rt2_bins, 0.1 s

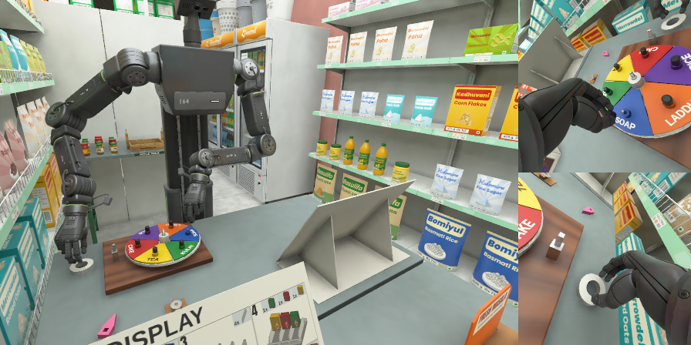R 281 -438 45, 0 0 -100, 94 -34 0, 31, tips 13 17 105, 20 61 105, 5 61 105, -8 33 55, -18 32 50. L 318 -115 105, 1 1 -100, -80 60 0, 7, tips 13 -27 104, 20 -47 106, 6 -45 105, -9 -35 48, -18 -35 44. Base. Camera 1103 -332 540, -81 49 -32, 51 86 3

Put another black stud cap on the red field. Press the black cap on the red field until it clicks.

0 128 128 128 128 128 128 155 128 128 128 128 128 128 128 128 128 128 128 128 128 128 128 128 128 128 128 128 128 255 128 128 128 128 128 128 128 128 128 128 128 128 128 128 128 128 128 128
